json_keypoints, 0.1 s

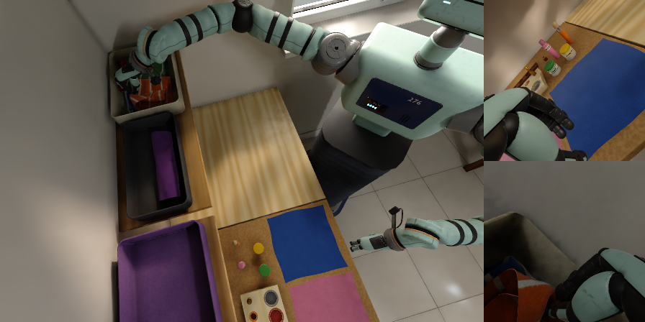R 495 -721 413, 18 -20 -96, 65 -71 27, 0, tips 11 30 105, 17 42 105, 3 43 105. L 430 163 123, 0 0 -100, -79 61 0, 26, tips 13 -20 104, 18 -59 105, 3 -58 105. Base. Camera 664 -105 955, -29 -28 -92, -58 81 -7
{"right": {"points": [472.8, -697.1, 528.4, 488.3, -713.8, 410.2, 501.3, -728.0, 415.6], "thumb": [11.2, 30.2, 105.2], "index": [16.9, 42.0, 105.4], "middle": [3.2, 42.8, 105.5]}, "left": {"points": [429.8, 163.1, 243.3, 411.7, 177.1, 123.2, 448.2, 149.1, 123.3], "thumb": [12.5, -19.9, 104.5], "index": [17.5, -58.5, 105.1], "middle": [3.0, -58.4, 105.5]}, "base": [0.0, 0.0, 0.000]}

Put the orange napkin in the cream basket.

{"right": {"points": [474.7, -698.8, 525.1, 490.4, -715.7, 407.0, 503.4, -729.9, 412.4], "thumb": [13.2, 44.1, 100.6], "index": [16.6, 35.2, 103.0], "middle": [4.0, 38.4, 103.2]}, "left": {"points": [429.7, 163.4, 243.3, 411.5, 177.4, 123.3, 448.2, 149.2, 123.4], "thumb": [12.5, -19.5, 104.5], "index": [17.6, -59.3, 105.2], "middle": [3.0, -59.0, 105.4]}, "base": [0.0, -0.1, 0.000]}
